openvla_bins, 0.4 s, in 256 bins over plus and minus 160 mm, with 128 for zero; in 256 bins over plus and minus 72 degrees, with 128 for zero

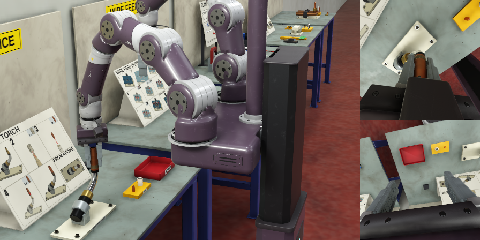R -108 -179 1963, 2 95 32, -36 30 -88, 94. L -276 135 1788, 2 95 32, 98 -8 18, 25. Base. Camera 1668, -1 -95 -32

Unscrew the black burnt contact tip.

128 128 128 128 128 128 255 128 127 128 128 111 123 0 128 128 128
